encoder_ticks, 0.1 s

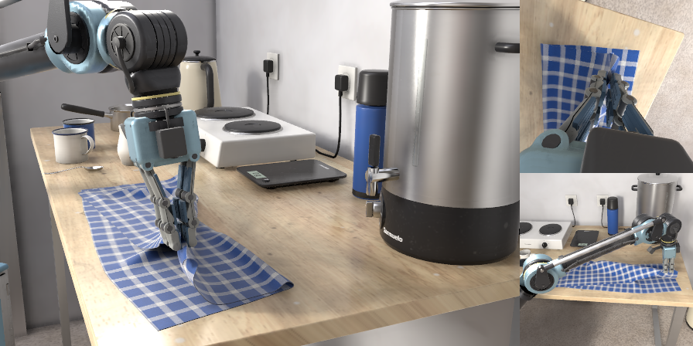R joints 17 48 78 1 80 25, 1163 -281 980, 16 -4 -99, -67 -74 -8, 8. Camera 1556 -955 1273, -36 89 -26, 93 38 0
2247,2592,2940,2058,2954,2334,8

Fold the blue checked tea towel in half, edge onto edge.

2257,2616,2958,2056,2985,2303,6
